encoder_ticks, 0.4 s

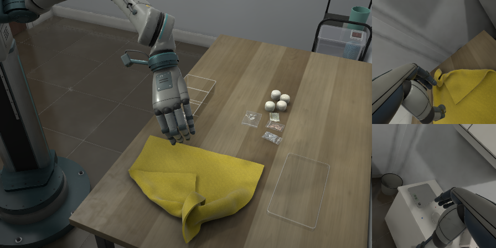R joints 154 18 65 87 84 99 -141, 498 0 354, 0 0 -100, 98 -17 0, 93, tips 15 -10 122, 21 103 119, 4 105 123, -13 105 119, -28 101 98. L joints 136 54 20 55 -30 -48 -30, 644 578 140, 11 29 -95, -97 24 -4, 47, tips 15 -17 122, 21 -79 123, 4 -78 123, -13 -79 119, -28 -81 107. Torso joints 633. Camera 1244 466 658, -75 17 -63, 21 98 1
3795,2252,2793,3039,3000,3177,440,93,15,-10,122,21,103,119,4,105,123,-13,105,119,-28,101,98,3600,2666,2279,2673,1709,1498,1706,47,15,-17,122,21,-79,123,4,-78,123,-13,-79,119,-28,-81,107,633

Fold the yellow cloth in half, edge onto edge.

3796,2252,2793,3039,3000,3177,440,93,15,-10,122,21,103,119,4,105,123,-13,105,119,-28,101,98,3394,2617,2360,2550,1764,1588,1615,33,15,-23,122,21,-70,123,4,-70,123,-13,-70,120,-28,-70,107,633
